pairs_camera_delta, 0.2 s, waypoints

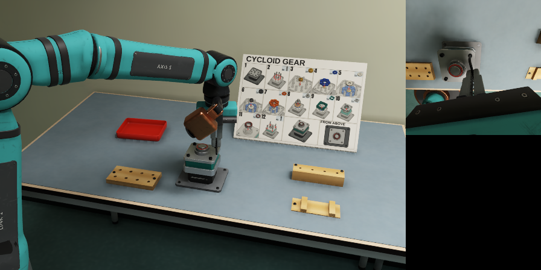R 39 20 1209, 1 87 50, 100 0 -1, 4. Camera 749, -1 -87 -49

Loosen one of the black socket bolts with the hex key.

position x=+3 y=+1 z=+0 rotation rx=-0.5 ry=-3.8 rz=-2.3 grip=-4
